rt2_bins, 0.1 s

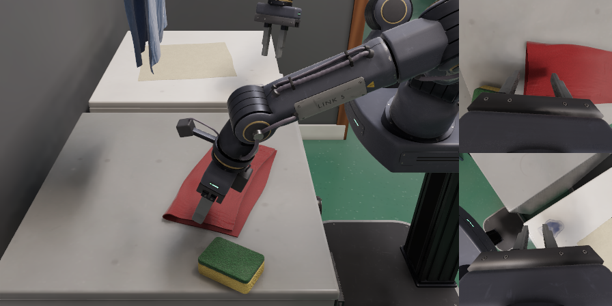R 392 -77 132, 14 28 -95, 89 -46 0, 29. L 546 444 47, 34 -19 -92, -33 -94 7, 66. Camera 504 1103 590, 0 -83 -55, -100 0 0

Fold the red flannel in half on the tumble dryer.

0 128 128 128 128 128 128 189 128 127 124 128 128 128 103
